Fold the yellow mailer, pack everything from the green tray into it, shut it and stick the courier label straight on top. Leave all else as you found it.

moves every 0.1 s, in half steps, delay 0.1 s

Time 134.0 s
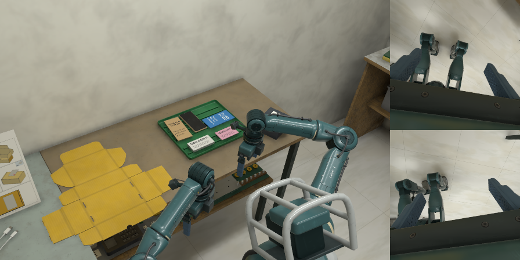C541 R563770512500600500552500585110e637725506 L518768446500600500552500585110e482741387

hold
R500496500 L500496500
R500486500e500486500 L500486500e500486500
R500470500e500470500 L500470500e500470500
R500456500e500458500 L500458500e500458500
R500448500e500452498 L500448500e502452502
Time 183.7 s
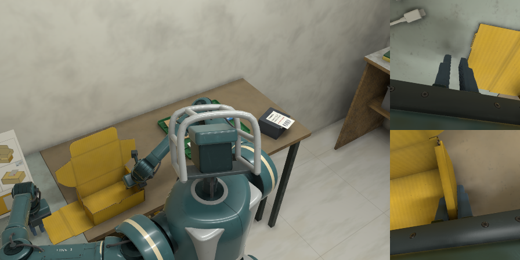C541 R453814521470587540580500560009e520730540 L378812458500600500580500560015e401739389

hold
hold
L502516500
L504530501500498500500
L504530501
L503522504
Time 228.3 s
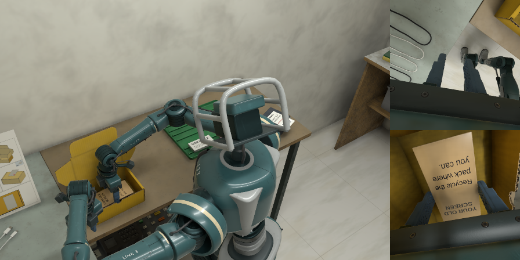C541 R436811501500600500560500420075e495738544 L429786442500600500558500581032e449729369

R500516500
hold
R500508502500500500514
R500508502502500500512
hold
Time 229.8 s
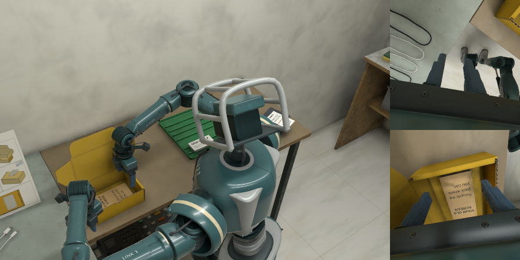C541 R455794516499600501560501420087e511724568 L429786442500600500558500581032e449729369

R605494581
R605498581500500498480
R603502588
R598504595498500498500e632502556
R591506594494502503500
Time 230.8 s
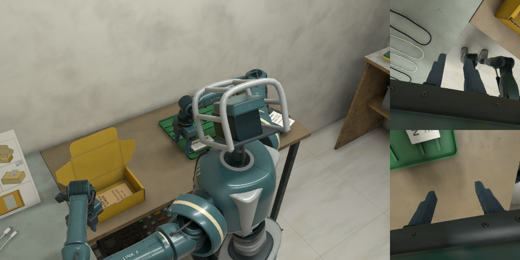C541 R505796564489599493558501419067e586732590 L429786442500600500558500581032e449730369

R580518600492502512500
R571512591494504511500
R544506557495502507500
R516502520498500502500
hold
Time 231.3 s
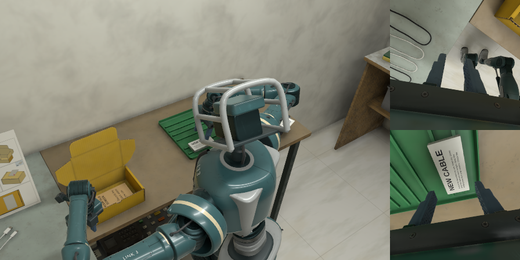C541 R522799584479597486557500418067e607736581 L430786442500600500558500581032e449730369

hold
hold
hold
R502520502508500488504
R505540505514498477500
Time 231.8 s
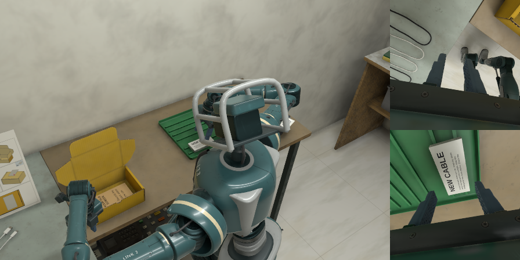C541 R522801584483598489557500418068e605735582 L430786442500600500558500581032e449730369

R503550508518498473500
R501550508518498475500
R499546504511500484500
R496538501505500495500
R498526500e487498506
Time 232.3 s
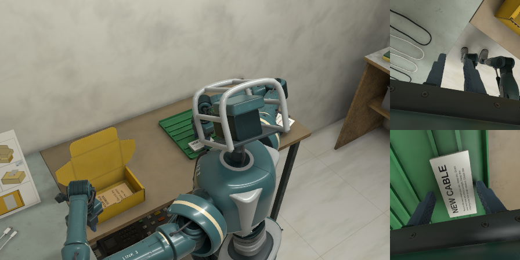C541 R522813586500600500558500418071e594735587 L429786442500600500558500581032e449730369

R500516500500500500503e493496505
R498508500e496498501
R500504498500500500494
hold
hold
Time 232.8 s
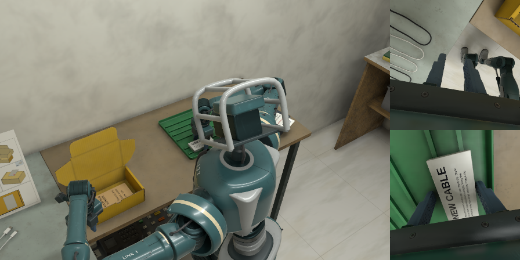C541 R522816586500600500558500418068e592735588 L429786442500600500558500581032e449729369

R500498500500500500476
hold
hold
hold
hold
R500490500
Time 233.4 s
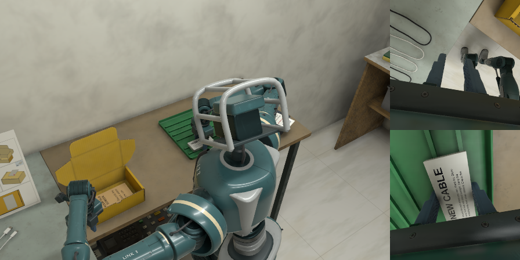C541 R522815586500600500558500418053e593735588 L429786442500600500558500581032e449729369

R500478498
R497462492
R492448487
R486440476
R478442469
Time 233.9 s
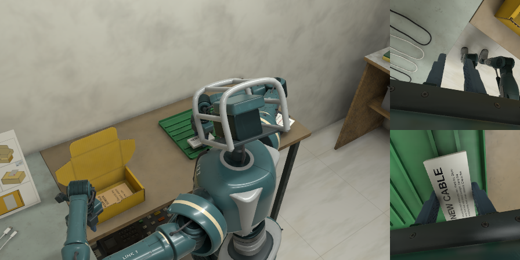C541 R521806583500600500557500418053e594734587 L429786442500600500558500581032e449729369

R484464476
hold
hold
R500500500
R495498493
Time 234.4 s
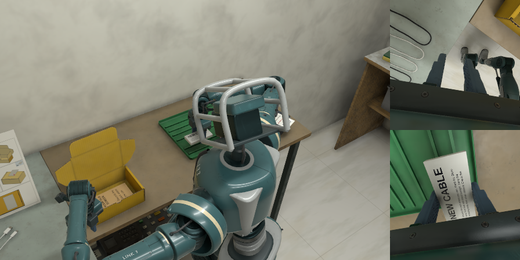C541 R518800580500600500557500418053e592733588 L429786442500600500558500581032e449729369

R467490451500498500500e459490511
R441480405e412480521
R425472385500498500500e386472522
R423470385500496500500e374470514
R420474392e362474500
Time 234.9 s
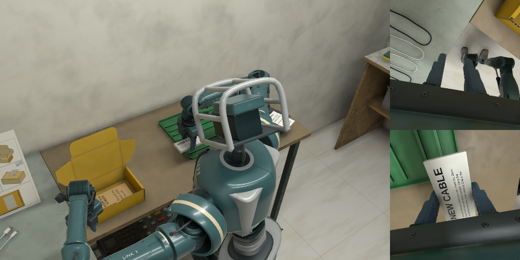C541 R504794557500600501559500419053e569728592 L429787442500600500558500581032e449729369

R415482397498498500500e359476486
R406490405e359482472
R401496412e365490459
R396500415e373496449
R391502420e379500436
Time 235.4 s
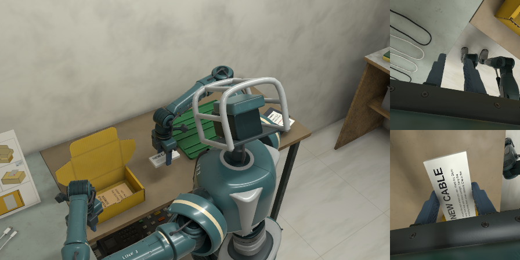C541 R479792532501600500560500420053e531724583 L430787442500600500558500581032e449729369

R389506420
R389510420
R389510420
R393508423
R403508432
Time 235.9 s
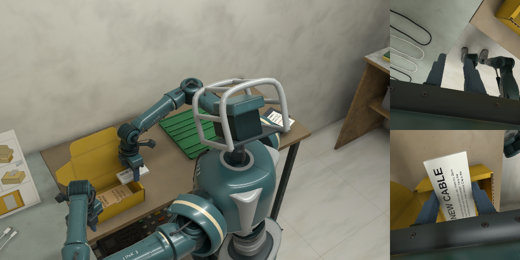C541 R450794510501600500560499420053e504727560 L429786442500600500558500581032e449729369

R419510445
R452506470
R482502491
hold
hold
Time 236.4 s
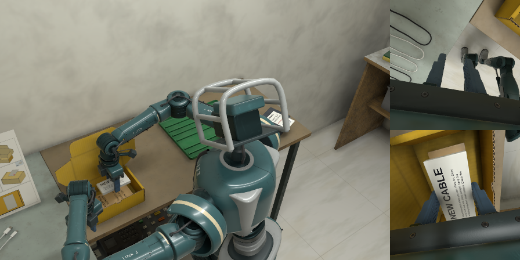C541 R439795502500600500560500420053e497730549 L430786442500600500558500581032e449729369

hold
hold
R491526493
R482552489
R486558490
R495548495
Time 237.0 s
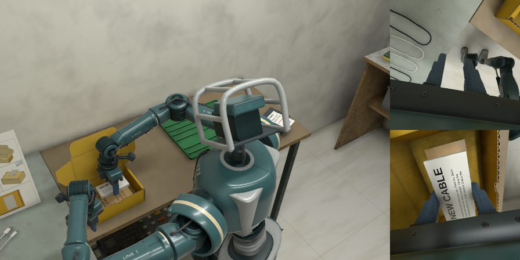C541 R436802501501600500560499420053e495735545 L429787442500600500558500581032e449730369

R500540498
R498534500
R498524500
R498514500
R500506500
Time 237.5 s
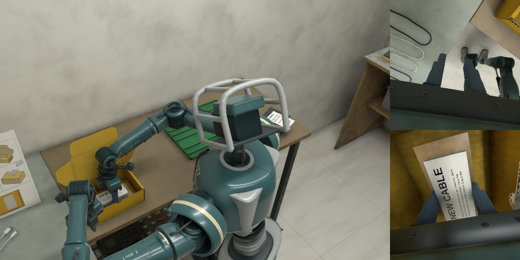C541 R436811501500600500560500420053e495739544 L429786442500600500558500581032e449729369

R500506500500500500515
R500506500500500500511
hold
hold
R505498503
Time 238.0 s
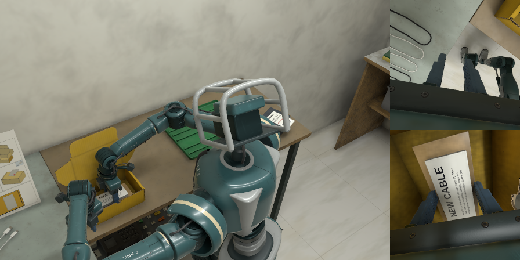C541 R436811501500600500560500420064e495739544 L430786442500600500558500581032e449729369

R517468513
R533432525
R545416535
R557424545
R576448562
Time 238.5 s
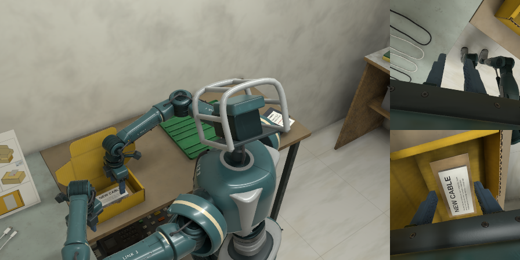C541 R445796508499600500560500420064e501729557 L429786442500600500558500581032e449730369

R597470577e577468594
R610484584e591474594
R616490583
R616496585
R615500588500500498506
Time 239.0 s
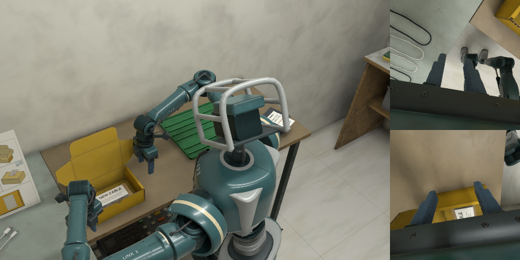C541 R473791529499600500560501420064e527724581 L429787442500600500558500581032e449729369

R606504587
R599506588498500500500
R597510591497500505500
R597512593495502507500e667520518
R596512595495502507500e666524498
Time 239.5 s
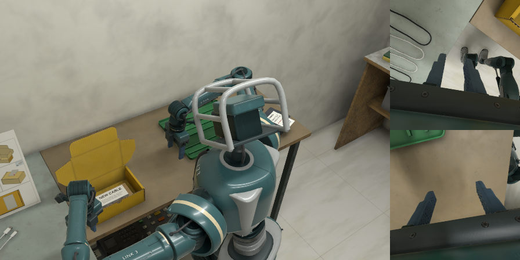C541 R500793553495600497559500420070e567728592 L429786442500600500558500581032e449729369

R592510598495502507500
R594508597495502505500
R596506597493502507500
R596508597493502507500e623530436
R596512599495502507500e604532435
